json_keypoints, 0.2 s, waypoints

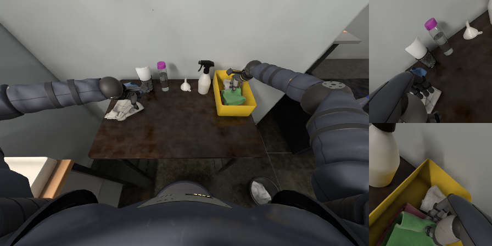R 729 -307 748, -10 0 -99, 99 0 -10, 4, tips 11 39 123, 21 57 125, 3 60 125, -13 53 122, -28 54 109. L 544 240 823, 0 0 -100, -100 -9 0, 40, tips 15 -19 124, 21 -74 125, 4 -74 125, -13 -75 122, -27 -76 110. Base. Head 0 57. Camera 120 0 1300, 54 0 -84, 0 -100 0
{"right": {"points": [741.0, -306.9, 867.2, 716.8, -306.8, 749.1, 741.0, -306.9, 746.6], "thumb": [10.7, 39.1, 123.1], "index": [21.1, 57.2, 125.2], "middle": [3.5, 59.6, 125.4], "ring": [-13.2, 53.5, 121.8], "little": [-27.6, 53.8, 109.4]}, "left": {"points": [543.8, 240.6, 942.9, 514.4, 237.8, 822.8, 574.1, 243.2, 823.0], "thumb": [15.0, -19.1, 124.0], "index": [20.9, -74.0, 125.1], "middle": [4.4, -74.1, 125.4], "ring": [-12.5, -75.3, 121.9], "little": [-27.3, -76.3, 109.6]}, "base": [0.0, 0.0, 0.000], "head": [0.002, 1.001]}

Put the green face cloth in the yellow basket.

{"right": {"points": [742.0, -307.0, 866.2, 721.5, -306.8, 747.5, 741.4, -306.9, 745.8], "thumb": [16.7, 56.1, 117.0], "index": [20.3, 46.8, 121.2], "middle": [4.3, 53.5, 123.0], "ring": [-13.0, 52.0, 121.2], "little": [-27.6, 53.7, 109.4]}, "left": {"points": [543.5, 240.8, 942.9, 514.1, 237.9, 822.8, 573.9, 243.3, 823.0], "thumb": [15.1, -18.9, 124.0], "middle": [4.4, -74.2, 125.3], "ring": [-12.5, -75.4, 121.9], "little": [-27.3, -76.5, 109.6]}}
